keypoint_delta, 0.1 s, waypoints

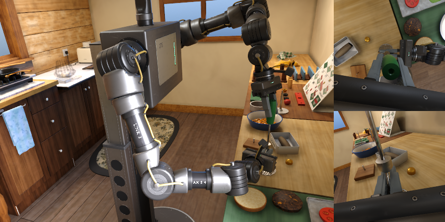R 357 556 843, 65 14 75, 76 0 -65, 5. L 348 383 829, 18 95 -24, -80 0 -60, 28. Base. Camera 632, -3 39 92, 100 7 0

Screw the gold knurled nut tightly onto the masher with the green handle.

R501500499502499498494499505 L500558500508499505492499493 B500500500
